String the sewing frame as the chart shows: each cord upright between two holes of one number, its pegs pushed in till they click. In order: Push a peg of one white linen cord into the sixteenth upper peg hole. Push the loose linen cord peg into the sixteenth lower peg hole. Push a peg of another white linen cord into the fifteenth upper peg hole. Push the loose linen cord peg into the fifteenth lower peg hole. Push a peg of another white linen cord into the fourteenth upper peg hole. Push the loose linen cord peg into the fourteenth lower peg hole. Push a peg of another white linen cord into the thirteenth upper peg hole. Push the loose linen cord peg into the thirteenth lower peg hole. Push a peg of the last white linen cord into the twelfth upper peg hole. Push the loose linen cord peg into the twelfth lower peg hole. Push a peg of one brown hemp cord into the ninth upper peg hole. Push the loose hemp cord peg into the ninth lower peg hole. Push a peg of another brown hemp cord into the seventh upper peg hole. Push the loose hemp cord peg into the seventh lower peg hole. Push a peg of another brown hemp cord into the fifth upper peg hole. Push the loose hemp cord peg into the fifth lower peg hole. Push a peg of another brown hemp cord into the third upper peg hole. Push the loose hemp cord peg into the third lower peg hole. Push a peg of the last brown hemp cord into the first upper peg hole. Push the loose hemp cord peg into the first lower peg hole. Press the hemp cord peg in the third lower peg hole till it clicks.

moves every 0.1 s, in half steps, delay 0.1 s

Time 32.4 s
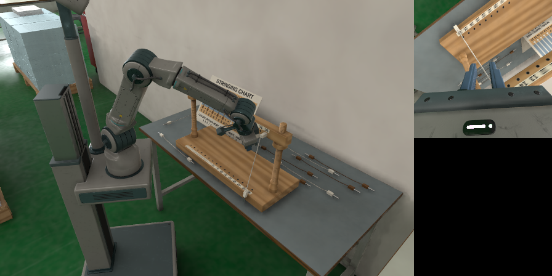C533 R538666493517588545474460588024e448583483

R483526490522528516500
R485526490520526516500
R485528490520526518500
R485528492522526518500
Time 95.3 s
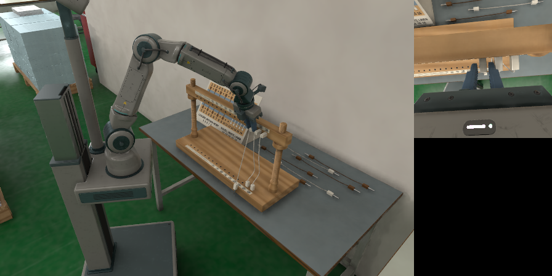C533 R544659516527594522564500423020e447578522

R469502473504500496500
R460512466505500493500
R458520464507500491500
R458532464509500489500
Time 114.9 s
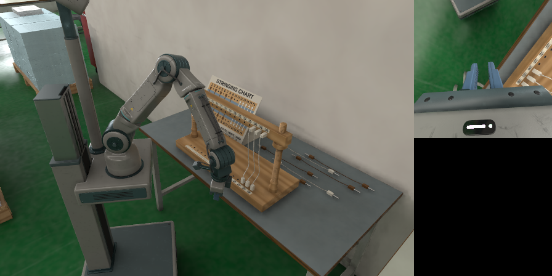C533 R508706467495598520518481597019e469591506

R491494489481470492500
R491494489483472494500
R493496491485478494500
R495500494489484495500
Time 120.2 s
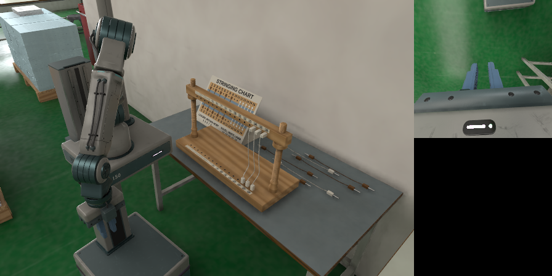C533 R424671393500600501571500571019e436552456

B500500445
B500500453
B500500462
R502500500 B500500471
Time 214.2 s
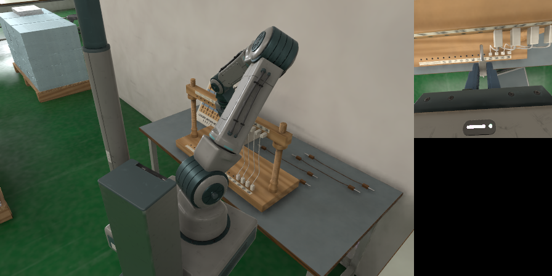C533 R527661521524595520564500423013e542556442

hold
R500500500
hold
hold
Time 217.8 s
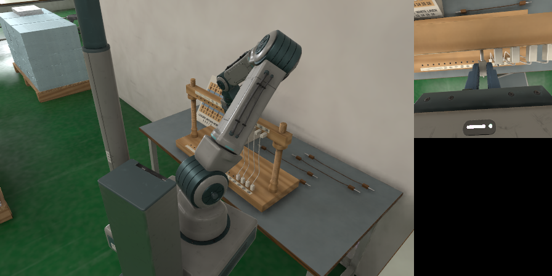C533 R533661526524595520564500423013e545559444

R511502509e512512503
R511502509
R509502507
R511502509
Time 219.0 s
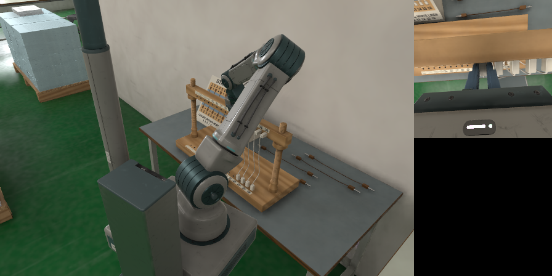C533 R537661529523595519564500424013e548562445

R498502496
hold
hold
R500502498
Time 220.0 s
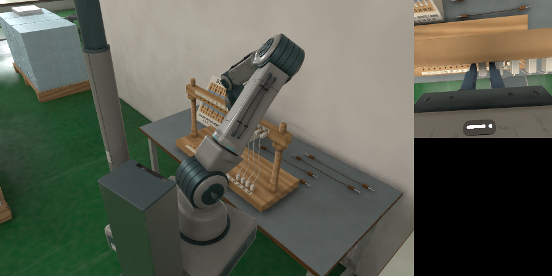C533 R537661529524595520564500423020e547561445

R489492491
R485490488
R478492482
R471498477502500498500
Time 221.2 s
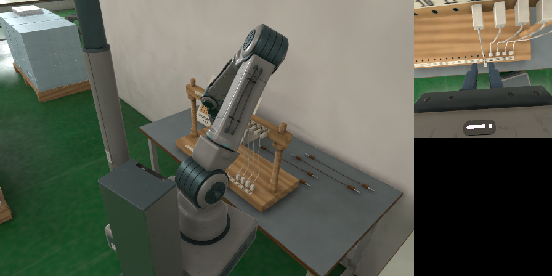C533 R522672517532591527564500423020e537556448

R489564489509500489500
R489564491511500489500
R491566493511500487500
R493564495512500485500
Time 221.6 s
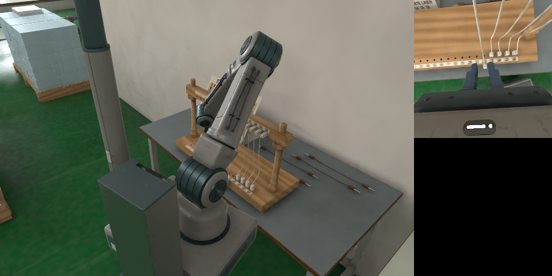C533 R520687515540585534564500423020e536567464

R495566494512500485500
R495568494512500485500e498582569
R495568494512500485500e493588567
R496566496514500484500e485590566
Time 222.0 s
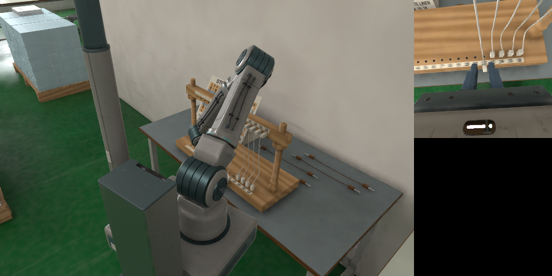C533 R519701514549577541564500423020e535584478

R494560497514500482500e475588561
R494556497514500482500e468588556
R496552496516500480500e463588550
R496548496516500480500
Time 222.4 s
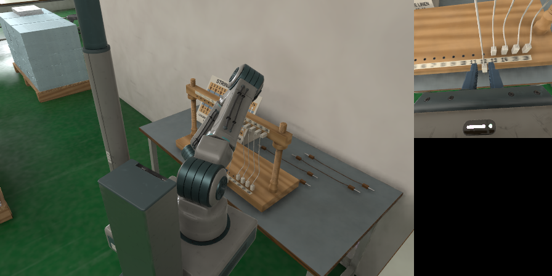C533 R518712513557567547564500423020e531598487

R496544496514500482500
R496538496512500485500
R498528496509500489500
R500518498505500493500
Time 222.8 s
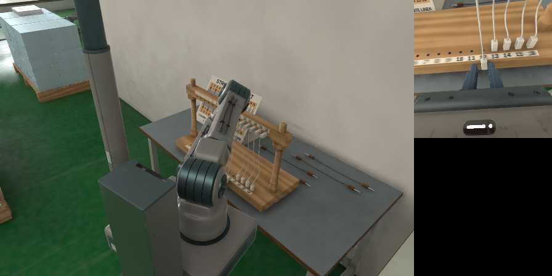C533 R517723512565553554564500423020e521617496

R502508500
hold
hold
hold
R500500502500500500504
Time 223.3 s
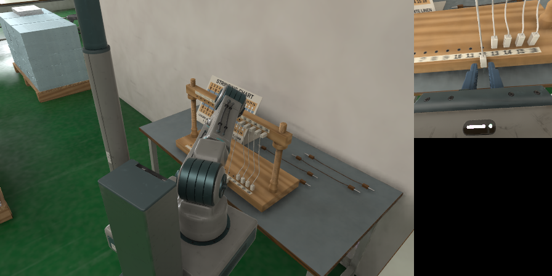C533 R517724512566551555564500423020e520619497

R502502504
R507506505502500500500
R511510509
R515512510
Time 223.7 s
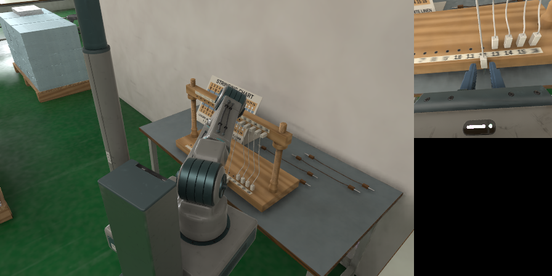C533 R518725514566550556564501423024e520620497

R517512512
R517512510502500500500
R513510509e512510499
R509508507
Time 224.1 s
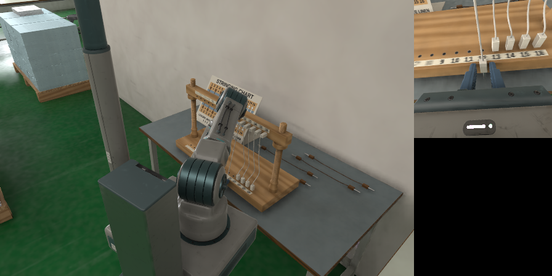C533 R521728516566550556564501423024e522621496

R506504503
R502502502
hold
hold
hold
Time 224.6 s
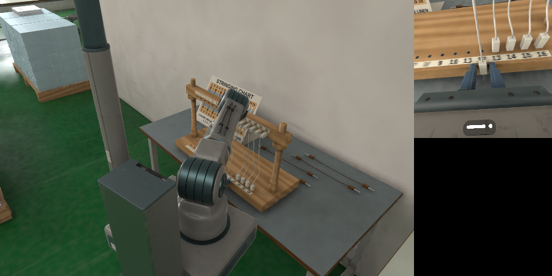C533 R522729517566550556564501423024e523622496

R500500498500500500476
R502500498
hold
hold
R500498500
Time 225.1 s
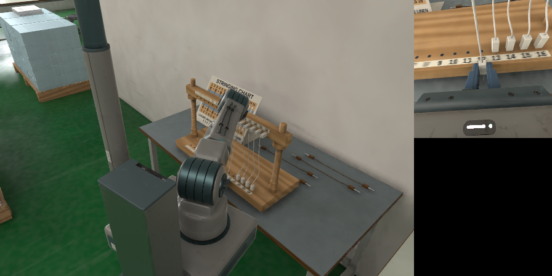C533 R522729516566550556564501423013e523622496

hold
R500496500
R500494500502500498500
R500484502503500494500
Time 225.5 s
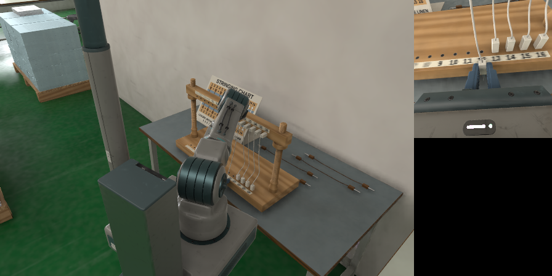C533 R522728516567549556564501423013e523621496

R500474502507500489500
R500464502509500487500
R500458500511500487500
R502460502511500487500e466482506
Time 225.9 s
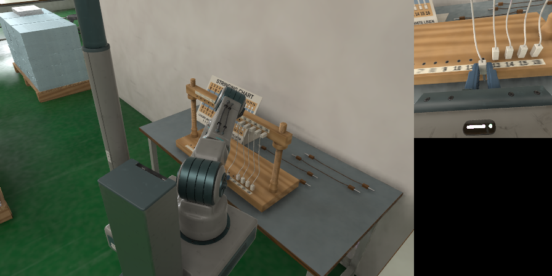C533 R522721517570540559564500423013e519619497

R507466507509500489500e464476506
R511474511505500491500e476480503
R520484514
R524492517
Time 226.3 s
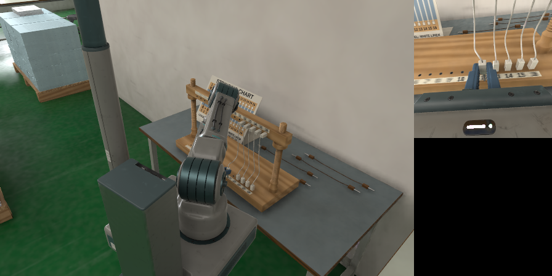C533 R524716518572534561564500423013e514616498

R525496521
R522496518
R520496514
R515496510
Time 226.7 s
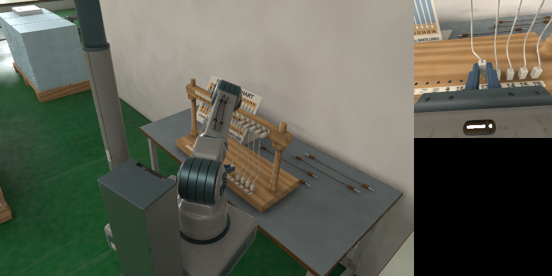C533 R529715522572533560564500423013e516613497

R511498507
R507500505
hold
hold
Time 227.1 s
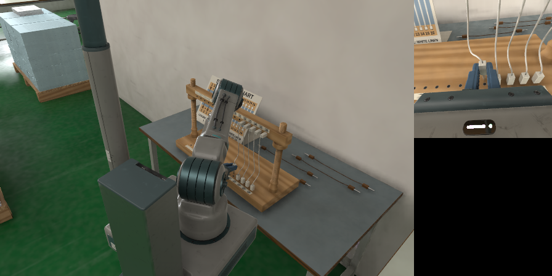C533 R531714524572533560564500423013e518612496

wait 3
R500502500
R498506500500502498500
R498508500
R498508500
R500508500
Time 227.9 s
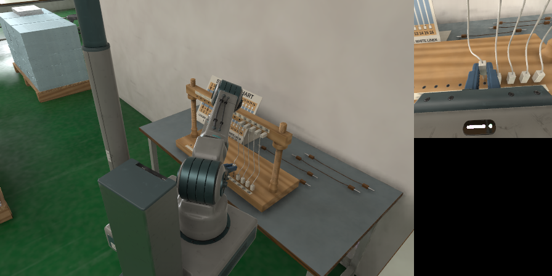C533 R531716524573533560564499423013e517614497

R500508500
R500508500
R500508500
R500508500
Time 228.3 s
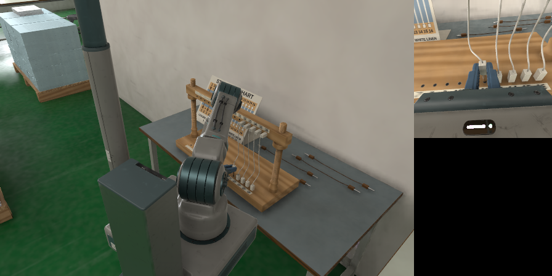C533 R531717524573533560564499423013e516615497

R500508500
R500508500
R500508500
R500510500e506512499
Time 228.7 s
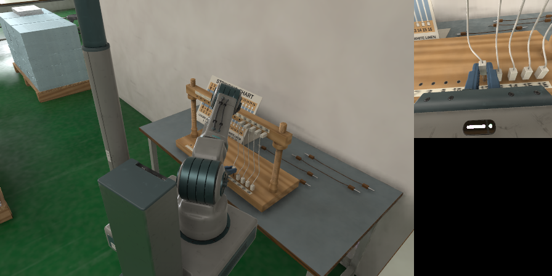C533 R531719524573533560564499423013e516617497

R500512500
R500512500
R500512500
R500514500500500502500
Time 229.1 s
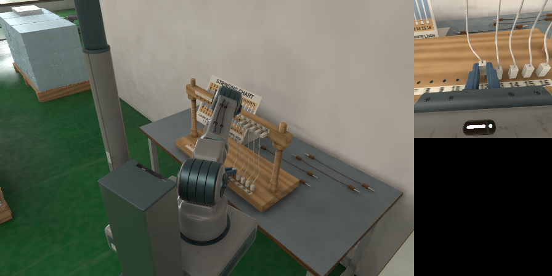C533 R531721524573532560564499423013e517620498

R502514502
R502514502
R500516502
R500518502
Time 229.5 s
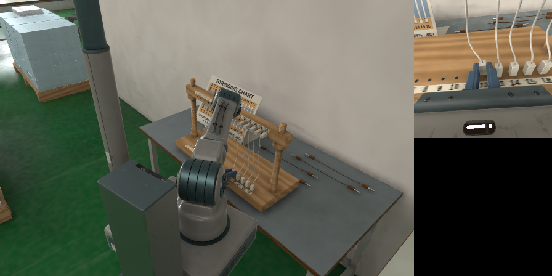C533 R531723524573532560563500423013e516622498

R502516500
R502514500
R500514502
hold
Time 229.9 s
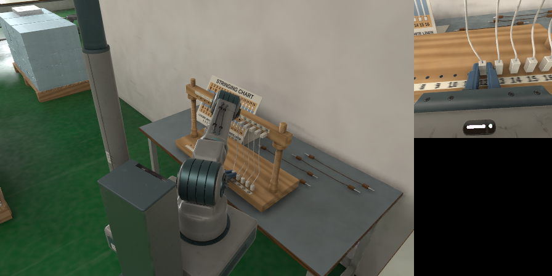C533 R531725524573532560564500423013e516624498

R500510502
R500508502
R500506502
R500504502
R500502502
hold
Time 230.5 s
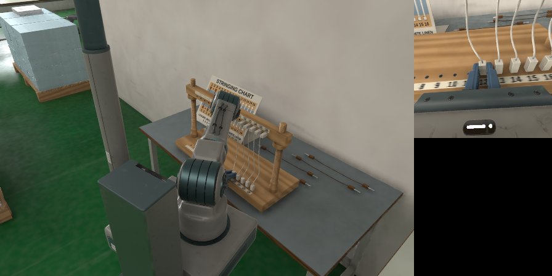C533 R531725524573532560563500423013e516624498

R500504502
hold
hold
R500502500500500500514
R500500498500500500506
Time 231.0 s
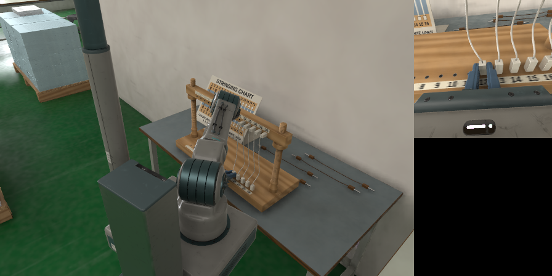C533 R530725524573532560563500423027e516624498

R498498498
R493496495
R489496491
R485494488500502500500
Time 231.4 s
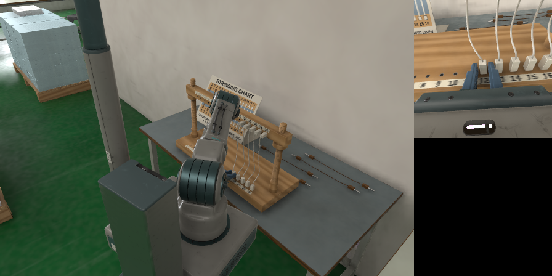C533 R529725523573532560563499423019e515623498

R480490482e496500500
R479486478498504502500
R485482474495508509500
R491478473493514513500
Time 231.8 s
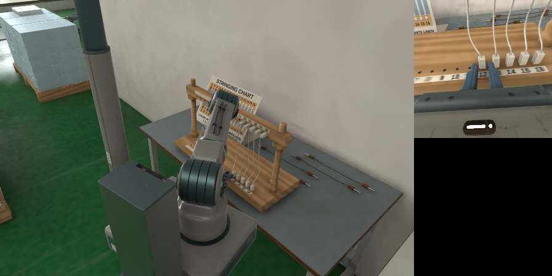C533 R526723519574534558562500421019e515623498

R496476468490518515500
R498476464488520519500
R500474462488520519500
R502476460490522519500e542454477
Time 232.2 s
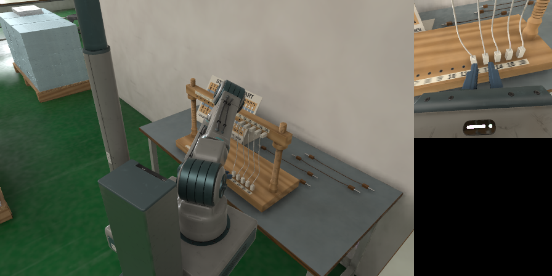C533 R525718512576547545551500414019e519613496

R507478459492524519500e546460477
R517482456494526519500e547464475
R527484453496526517500e547466471
R533488452498526514500e551470468
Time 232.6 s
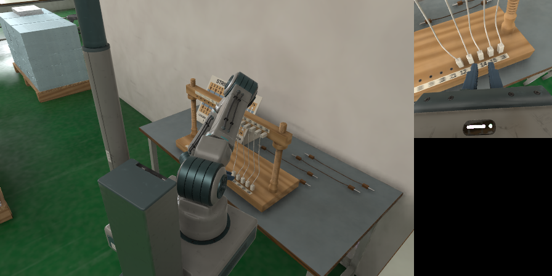C533 R528713502575560527533502406019e531603489

R535486452498528514500e550470464
R537486450500530514500e550470462
R536488448500528514500e550470458
R534490448500528514500e549470456
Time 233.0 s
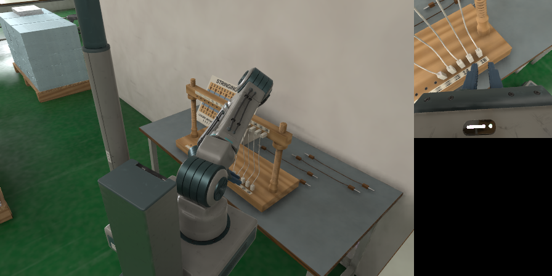C533 R535710491572568512513503401019e541596481

R535490450500528514500e549470452
R537488450500528514500e549468448
R535488452500528514500e546468445
R535488454500528514500
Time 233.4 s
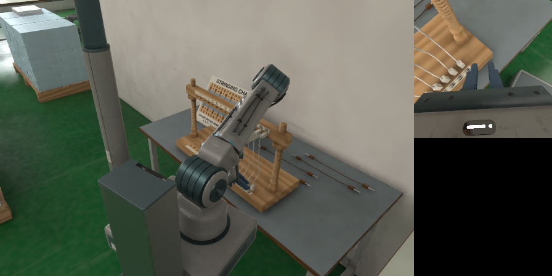C533 R542708482567575499495504400019e549592474

R535490452498528514500
R535490450500528514500
R536492448500528514500
R540492445499528512500e536474430
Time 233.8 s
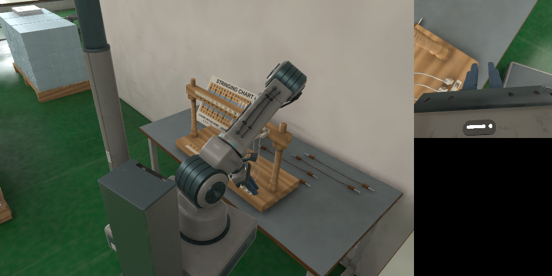C533 R549706472557581486474502403019e557585461

R552492444501526510500e536474424
R564494441503524508500e531474420
R572496438503524506500e527476420
R572498438503524506500e523480421
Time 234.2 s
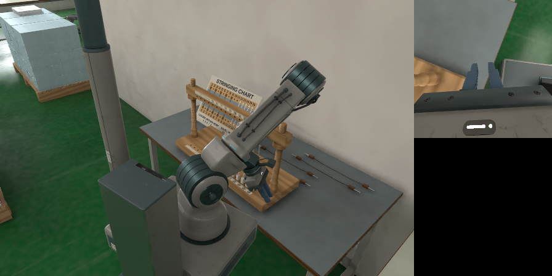C533 R561705460548585477457500410019e565579446

R572500440503524506500e520482425
R570500442503522506500e516486430
R569502452502520504500e513490436
R571504468505520506500
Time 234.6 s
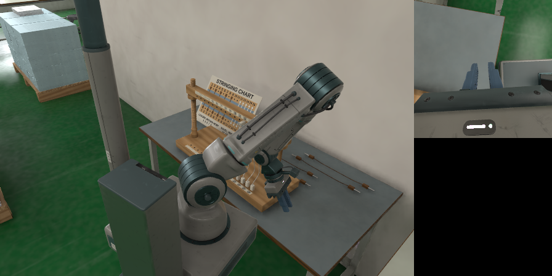C533 R578705447539587471441500419019e570575427

R575504490507518507500
R580504511507514507500
R580510531507510507500
R578512546507508509500e527534489
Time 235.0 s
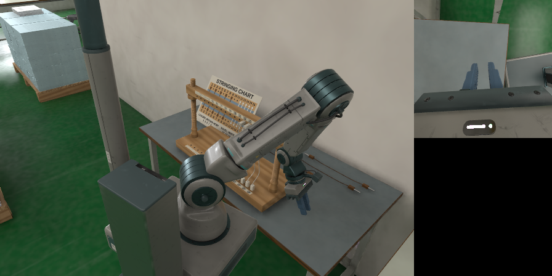C533 R592706447532590471433500426019e572575421

R569510545509506507500e527534489
R561506538509506505500e521530492
R543504527504504504500
R528502519502502504500
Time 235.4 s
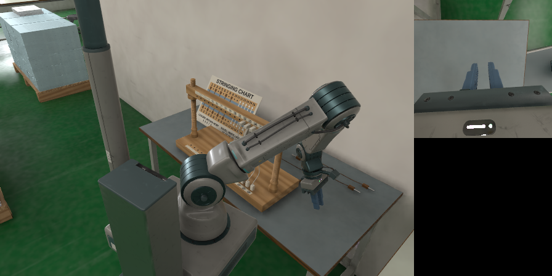C533 R606708455525593474429500429019e577582419

hold
R504500502
hold
hold
B504500500
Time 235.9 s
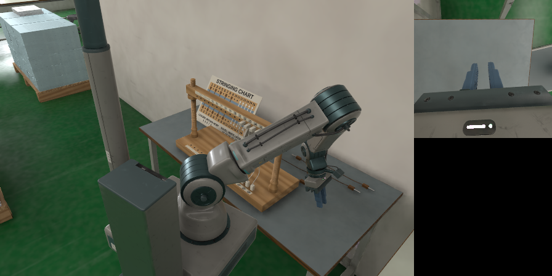C533 R608708457524594475429499430019e578585419

B515500503
B530500506
B544500510
B553501512
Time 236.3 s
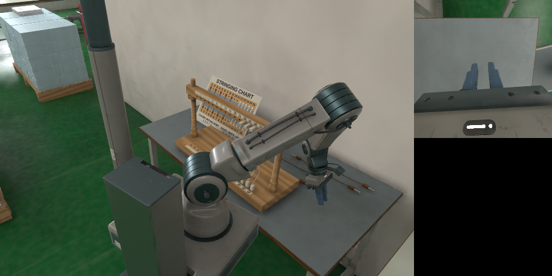C533 R611708462524594475429500429019e581584424

B558501513
B558501512
B552501510
B542500508
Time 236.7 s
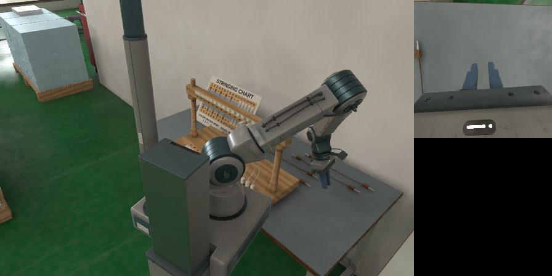C533 R623708486525594476432499427019e594584446

B528500505
hold
hold
hold
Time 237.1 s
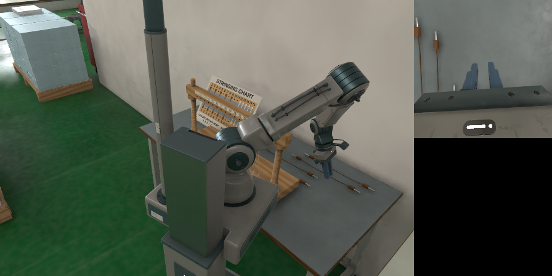C533 R629708499525594476433499425019e600585458

hold
hold
hold
hold
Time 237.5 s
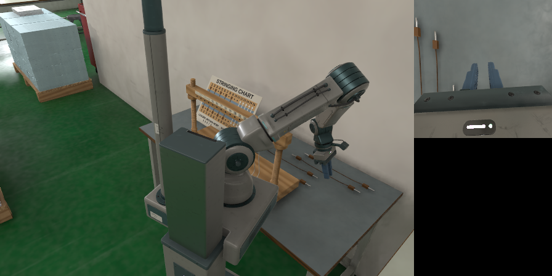C533 R628708498525594476433499426019e600584458

hold
R495506507
R487514513498502502500e497506527
R481524524499504506500e493508547
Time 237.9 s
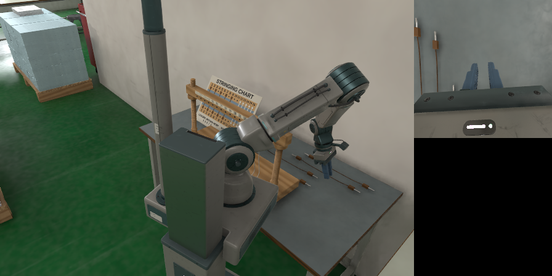C533 R628709499525594476433499426019e600585460

R474530533499506506500e489512562
R468536540499506506500e484516574
R467538546496508504500e475518585
R466538554498508502500e468518592
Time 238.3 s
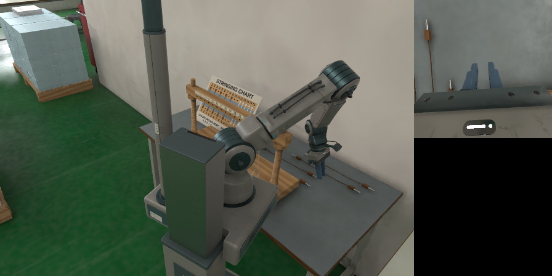C533 R622715506520594474430495429019e597588475

R466536558500508500500e460520593
R468532558500508498500e454518590
R472526557502506496500e451518584
R476520557504506496500e450514574
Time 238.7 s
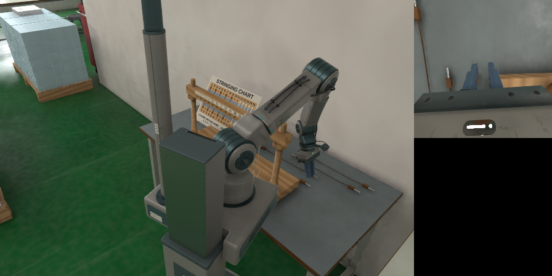C533 R616722516518594472426494433019e590591490

R481516550503504494500e453514562
R487512542503502494500e461512549
R491508529502502496500e472508533
R496504517502502498500e482504520
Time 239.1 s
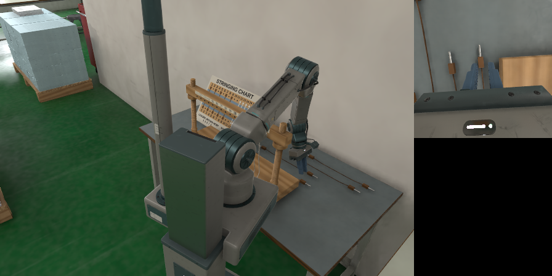C533 R611726528522594474424499435019e579595504

hold
hold
R500500500500500500505
R500504500
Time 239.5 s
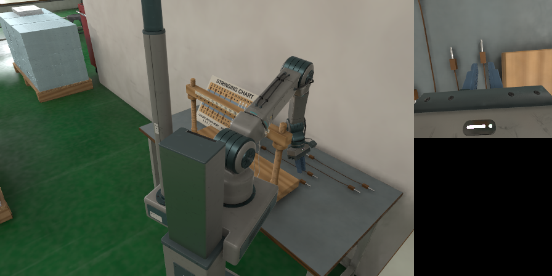C533 R611726529522594474424500435019e578595505

R502508498
R504518496500498500500
R505528493
R507536491500498500500
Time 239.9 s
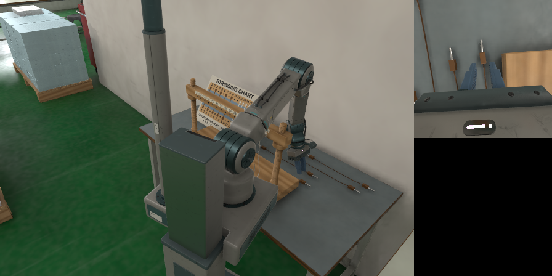C533 R611729528522594474424500435024e579598506

R509540491500498500500
R509538491500498500500
R507532491
R505522493500498500500
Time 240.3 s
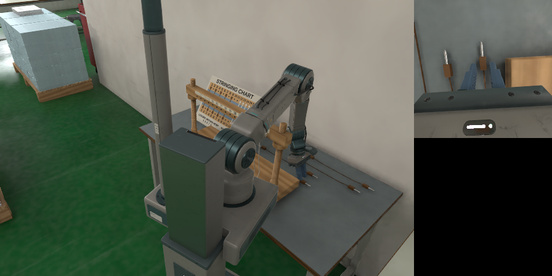C533 R613737527522594474425500434024e580604507

R502514496
R502506500
R500502500
hold
